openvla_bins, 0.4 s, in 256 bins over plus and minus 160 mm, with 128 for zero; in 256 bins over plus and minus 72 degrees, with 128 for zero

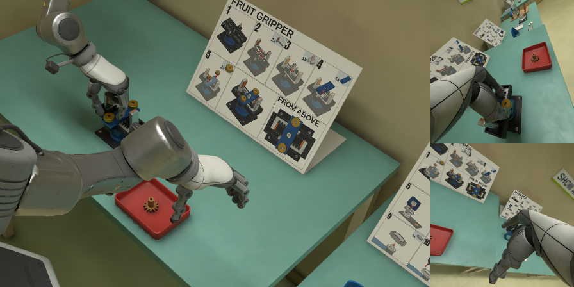R -20 110 1132, -9 70 70, 89 -27 38, 104, tips 9 -10 133, 25 112 135, 7 113 135, -11 113 131. L -255 -75 1496, -9 72 69, -98 -20 8, 16, tips 15 -28 134, 16 -73 136, 7 -47 80, -11 -44 71. Base. Camera 1132, 9 -70 -70

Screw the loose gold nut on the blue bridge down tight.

128 128 128 128 128 128 255 128 128 128 128 128 128 128 128 128 128 128 128 129 130 131 136 67 68 41 128 128 128 128 128 128 128 128 128 128 128 128 128 128 128
